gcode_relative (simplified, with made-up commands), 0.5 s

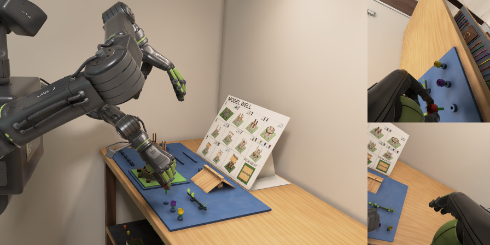R 427 9 392, 0 0 -100, 100 0 0, 96, tips 15 -12 123, 21 106 124, 4 106 125, -13 107 122, -28 104 102. L 470 126 76, 38 19 -91, -56 83 -6, 6, tips 15 -30 124, 16 -58 125, 7 -44 66, -10 -41 59, -21 -40 54. Base. Camera 330 -1023 601, 16 95 -26, 99 -15 4

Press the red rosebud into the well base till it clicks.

T2 G91 G1 X-18.2 Y36.1 Z1.6 A0.0 B0.0 C0.0 S0.0
